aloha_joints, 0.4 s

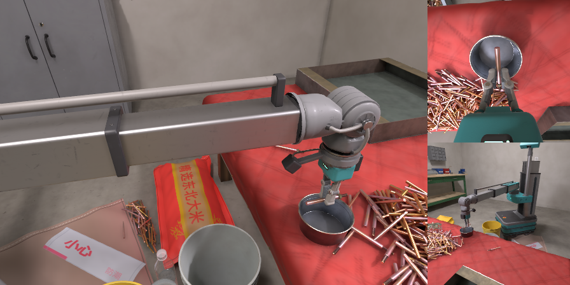R joints -42 264 243 0 -90 -2, 780 664 91, -1 0 -100, -70 71 0, 7. Torso joints 236. Camera 816 193 516, -45 69 -56, 85 53 -3
[-0.737, 0.264, 0.243, 0.004, -1.574, -0.041, 0.10, 0.236]

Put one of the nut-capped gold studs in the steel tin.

[-0.733, 0.264, 0.243, 0.003, -1.574, -0.045, 0.00, 0.236]
